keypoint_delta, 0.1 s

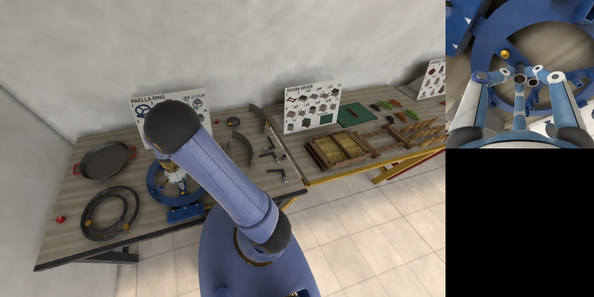R -206 733 332, 0 100 0, -51 0 86, 18, tips 0 -17 146, 14 9 146, -15 8 147. Base. Camera 808, 0 81 59, 100 0 0

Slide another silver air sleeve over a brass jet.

R500505501492500513507500488t500511495i485494492m517490491 B500500500
